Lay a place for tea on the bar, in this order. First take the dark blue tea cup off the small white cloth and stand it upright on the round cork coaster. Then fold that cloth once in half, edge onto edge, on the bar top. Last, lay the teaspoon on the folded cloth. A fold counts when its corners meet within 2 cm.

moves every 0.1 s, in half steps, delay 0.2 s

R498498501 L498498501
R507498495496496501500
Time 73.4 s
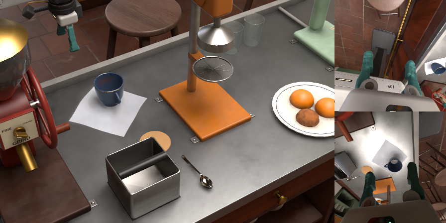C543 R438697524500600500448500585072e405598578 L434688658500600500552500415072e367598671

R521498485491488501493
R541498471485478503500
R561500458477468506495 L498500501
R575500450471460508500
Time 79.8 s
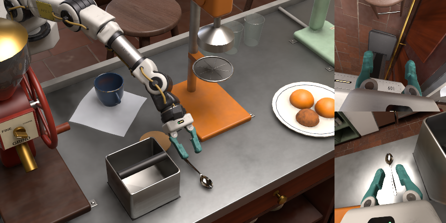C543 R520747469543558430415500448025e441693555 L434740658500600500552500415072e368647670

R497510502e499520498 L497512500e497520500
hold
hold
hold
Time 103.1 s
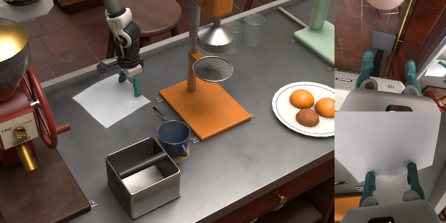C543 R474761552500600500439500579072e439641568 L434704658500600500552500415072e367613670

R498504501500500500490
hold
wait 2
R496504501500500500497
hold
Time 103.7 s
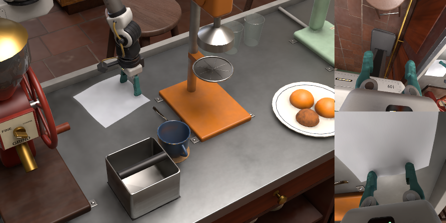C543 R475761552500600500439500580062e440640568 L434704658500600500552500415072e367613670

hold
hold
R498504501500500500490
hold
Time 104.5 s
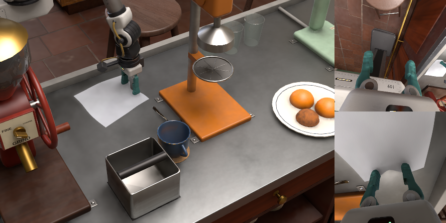C543 R474760552500600500440500580048e439640568 L434704658500600500552500415072e367613670

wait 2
R498498501
R498492501
R498488501
R496486501499500498525
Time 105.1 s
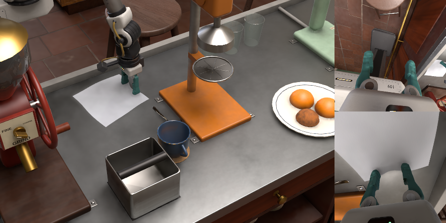C543 R474760552500600500440500580047e439640568 L434704658500600500552500415072e367613670

R496490501
R496496501500500500500
R498498501
hold
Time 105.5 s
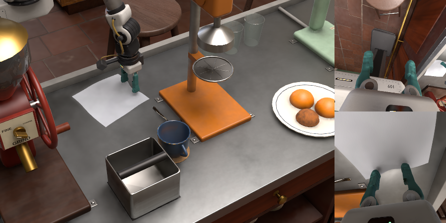C543 R474758552501600500440501580047e438638569 L434704658500600500552500415072e367613670

hold
R497500500
R497508500
R498514501
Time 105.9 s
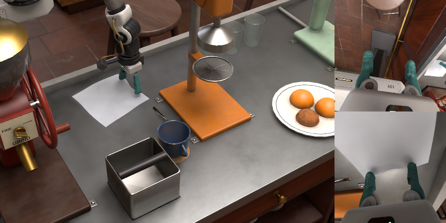C543 R474758552500600500440500580072e438638569 L434704658500600500552500415072e367613670

R498510501
hold
hold
R496498501
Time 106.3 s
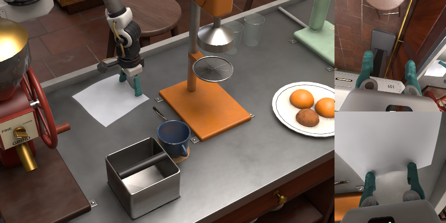C543 R475761552500600500439500580072e439640568 L434704658500600500552500415072e367613670

hold
R498500501
R498502501
R498504501
hold
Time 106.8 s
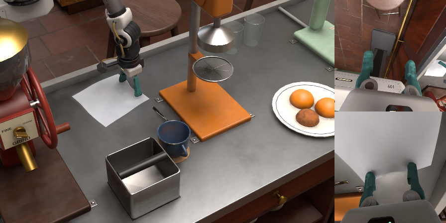C543 R474761552500600500439500580072e439640568 L434704658500600500552500415072e367613670

hold
R498504501500500500490
hold
hold
hold
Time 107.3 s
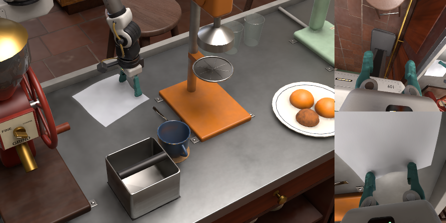C543 R474761552500600500440500580072e439641568 L434704658500600500552500415072e367613670

R497504500500500500490
hold
hold
R497504502
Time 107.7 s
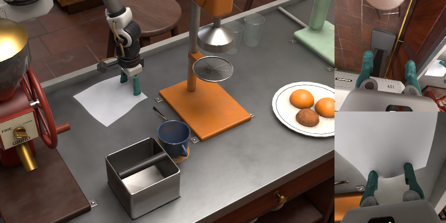C543 R474760552500600500440500580053e439640568 L434704658500600500552500415072e367613670

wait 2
R498504501500500500490
R498504501500500500490
R497502502500500500490
R497504502500500500490
R498504501500500500490
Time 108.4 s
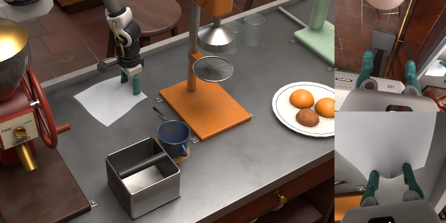C543 R474760552500600500440500580050e439640568 L434704658500600500552500415072e367613670

R498504501500500500490
R498504501500500500490
hold
hold
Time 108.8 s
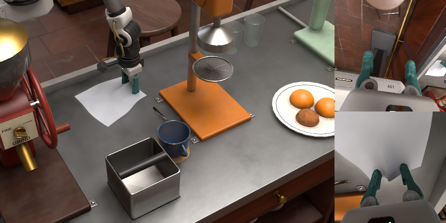C543 R474760552500600500440500580034e439640568 L434704658500600500552500415072e367613670

hold
R497502500500500500521
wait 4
R497502502
hold
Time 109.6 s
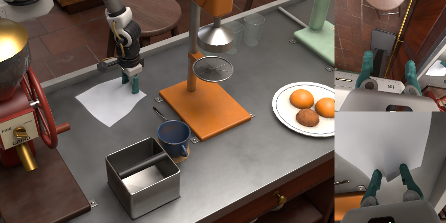C543 R474760552500600500440500580049e439640568 L434704658500600500552500415072e367613670

hold
R497480502
R497462502498496501497
R500456503496482508500
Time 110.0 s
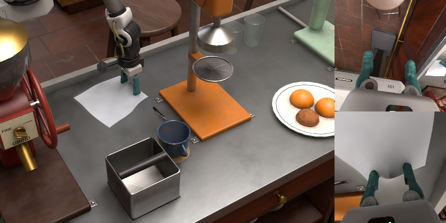C543 R474760552500600500440500580054e439640568 L434704658500600500552500415072e367613670

R501464504491464516496
R500478507489452522500
R501490509486448525497
R503496508487446526500
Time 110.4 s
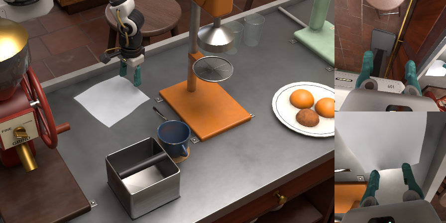C543 R475752553493600495426498567050e438635572 L434704658500600500552500415072e367613670

R503496508485444528500
R503496508485444528500
R502496506486444525496
R503494508486444525500
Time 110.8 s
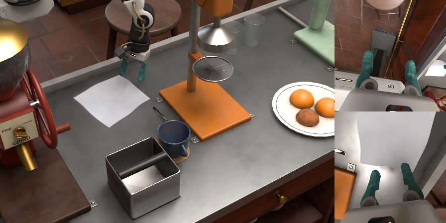C543 R475751554480596481408488537047e443638579 L434704658500600500552500415072e367613670

R503494508484444526500
R505494507485444528500
R505496507487444526495
R506496508486444525500
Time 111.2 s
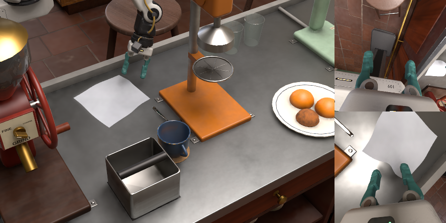C543 R477751556474587458405468494043e446640587 L434704658500600500552500415072e367613670

R506494508486444525500e511512554
R503496508485446528500e510516564
R503498505482450530500e511522561
R498508497477466533500e519544555
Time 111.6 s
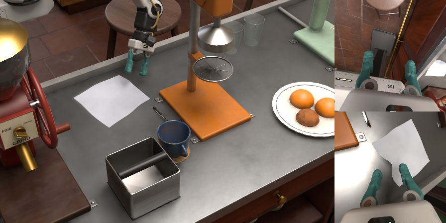C543 R478750557479577440423449461038e449642596 L434704658500600500552500415072e367613670

R492518489474480536497e525568553
R491518487476490532500e520568547
R492512489481496521500e512556535
R494504495490500510500e505530521
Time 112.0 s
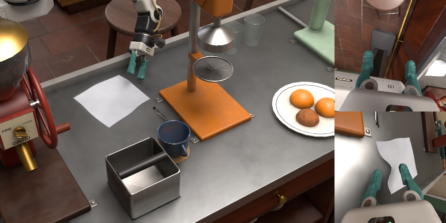C543 R478753556477560423450425457038e453652608 L434704658500600500552500415072e367613670

hold
hold
hold
hold
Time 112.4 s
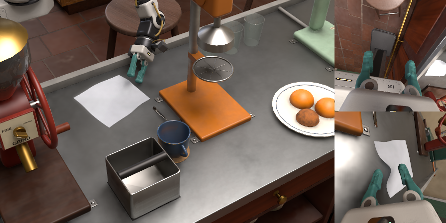C543 R478754555473553420456419462035e454659613 L434704658500600500552500415072e367613670

hold
hold
hold
R496500498
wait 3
